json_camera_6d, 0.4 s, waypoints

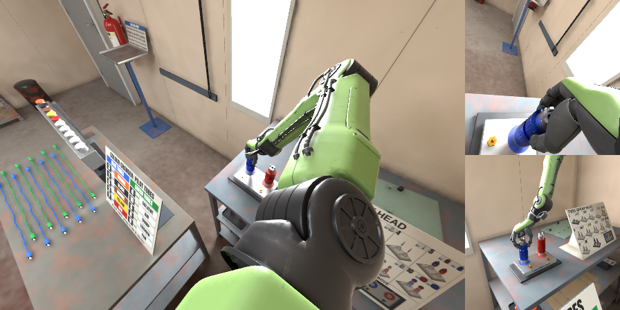R 89 16 845, -1 65 76, -28 -73 62, 38, tips 15 20 124, 24 72 125, 6 73 125, -10 43 55. Base. Head -52 50. Camera 1633, 0 -64 -77
{"arm": {"position": [0.089, 0.016, 0.845], "rotation": [-0.961, 0.206, -0.183, -0.276, -0.734, 0.621], "gripper": 0.038, "thumb": [0.015, 0.020, 0.124], "index": [0.024, 0.072, 0.125], "middle": [0.006, 0.073, 0.125], "ring": [-0.010, 0.043, 0.055]}, "base": [0.000, 0.000, 0.000], "head": [-0.909, 0.873]}

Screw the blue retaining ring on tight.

{"arm": {"position": [0.089, 0.016, 0.844], "rotation": [-0.993, 0.006, -0.119, -0.080, -0.771, 0.632], "gripper": 0.023, "thumb": [0.017, 0.030, 0.123], "index": [0.022, 0.065, 0.124], "middle": [0.006, 0.066, 0.123], "ring": [-0.011, 0.042, 0.056]}, "base": [0.000, 0.000, 0.000], "head": [-0.909, 0.873]}
